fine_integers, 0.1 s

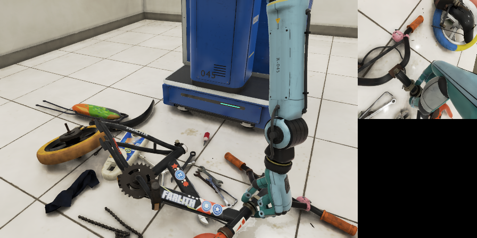R 799 319 78, 11 -60 -79, 20 80 -57, 19, tips 18 31 147, 19 81 148, 7 54 75, -12 51 67, -26 50 61. Camera 1316 386 695, -73 -42 -54, -49 87 -3
79886,31931,7844,2401,28162,-9236,1903,1753,3078,14745,1873,8124,14835,745,5400,7475,-1183,5103,6677,-2604,4960,6071

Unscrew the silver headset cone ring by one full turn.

79905,31962,7799,2436,28209,-9013,454,2093,6210,13667,2247,5348,13847,747,5409,7478,-1197,5130,6654,-2513,4873,6098
